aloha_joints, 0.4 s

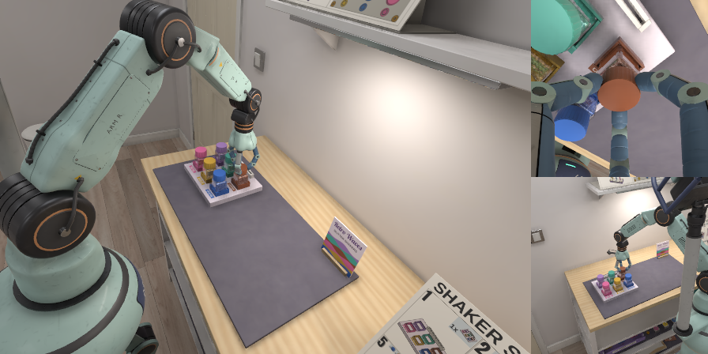R joints -22 36 91 -2 48 97, 508 211 112, 1 0 -100, 29 -96 0, 36, tips 0 -27 145, 23 12 146, -22 13 146. Torso joints 315. Base. Camera 89 -485 685, 49 64 -60, 84 -54 10
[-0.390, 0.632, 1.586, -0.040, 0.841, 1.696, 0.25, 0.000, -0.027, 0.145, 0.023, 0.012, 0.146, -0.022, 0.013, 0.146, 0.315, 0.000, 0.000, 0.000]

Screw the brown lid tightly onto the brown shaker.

[-0.400, 0.635, 1.585, -0.046, 0.847, 2.597, 0.15, 0.000, -0.012, 0.139, 0.005, 0.004, 0.138, -0.006, 0.001, 0.138, 0.315, 0.000, 0.000, 0.001]
